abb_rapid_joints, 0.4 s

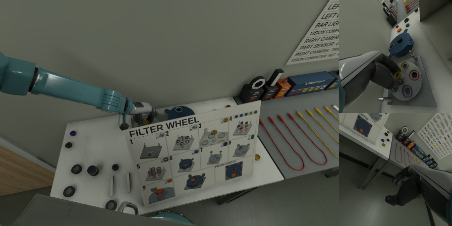R joints -52 10 56 128 70 -60 -38, 142 -466 86, 0 0 -100, 100 0 0, 44, tips 15 17 124, 24 76 126, 7 77 125. L joints 93 41 -133 96 39 -15 56, 486 188 52, 0 0 -100, -75 66 0, 18, tips 15 -30 124, 24 -63 125, 6 -62 125. Torso joints 367. Base. Head 10 52. Camera 122 13 616, 60 11 -79, 18 -98 0
T_ROB_R: MoveAbsJ [-52.4,9.8,55.6,128.5,69.9,-60.3,-37.7], vmax, fine, tool0;
T_ROB_R: g_MoveTo 44.1;
T_ROB_R: Set_thumb [15.3,17.2,124.4];
T_ROB_R: Set_index [23.9,75.9,125.6];
T_ROB_R: Set_middle [6.9,76.6,125.4];
T_ROB_L: MoveAbsJ [93.3,41.2,-133.0,96.3,38.9,-14.9,56.3], vmax, fine, tool0;
T_ROB_L: g_MoveTo 17.6;
T_ROB_L: Set_thumb [15.4,-30.1,124.4];
T_ROB_L: Set_index [23.8,-63.1,125.1];
T_ROB_L: Set_middle [6.2,-62.4,125.0];
Set_torso [367.3];
Set_base [0.0,0.0,0.0];
Set_head [10.4,52.1];

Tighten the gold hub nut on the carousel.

T_ROB_R: MoveAbsJ [-52.5,9.8,55.7,128.5,70.0,-60.4,-37.7], vmax, fine, tool0;
T_ROB_R: g_MoveTo 44.3;
T_ROB_R: Set_thumb [15.2,17.9,124.4];
T_ROB_R: Set_index [23.9,76.1,125.6];
T_ROB_R: Set_middle [7.0,76.7,125.4];
T_ROB_L: MoveAbsJ [87.6,44.0,-124.1,100.0,32.1,-27.1,66.2], vmax, fine, tool0;
T_ROB_L: g_MoveTo 20.9;
T_ROB_L: Set_thumb [15.4,-28.2,124.6];
T_ROB_L: Set_index [24.1,-65.6,125.0];
T_ROB_L: Set_middle [6.2,-64.8,125.0];
